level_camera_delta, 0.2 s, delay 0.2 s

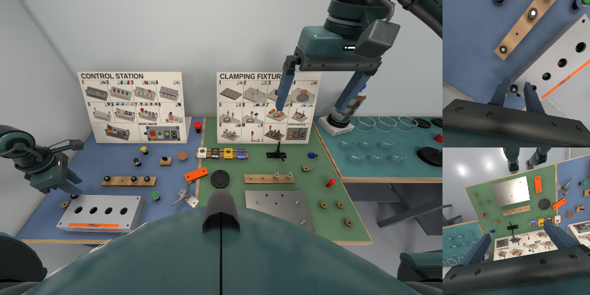R 176 189 271, 0 100 0, -100 0 0, 110. L -453 466 233, 1 100 0, 48 0 -88, 34. Base. Head 0 50. Camera 1430, 0 77 64, 100 0 0

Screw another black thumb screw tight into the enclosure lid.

R500500500 L574501540500429501500 E499500
